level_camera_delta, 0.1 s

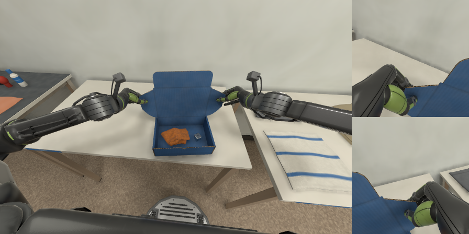R 202 350 428, -67 64 37, 48 0 88, 0, tips 15 40 124, 22 51 125, 4 54 125, -13 58 121, -27 50 109. L -146 350 422, 64 64 42, 55 0 -84, 0, tips 15 -33 123, 20 -45 124, 4 -47 125, -12 -51 122, -27 -88 110. Base. Head 5 48. Camera 1354, 0 75 67, 100 0 0

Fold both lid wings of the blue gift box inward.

R496499494500509501500t504523490i498487494m501491495r500496499l500500500 L502499495499490500500t503481493i499512494m501506497r500503498l500499500 B500500500
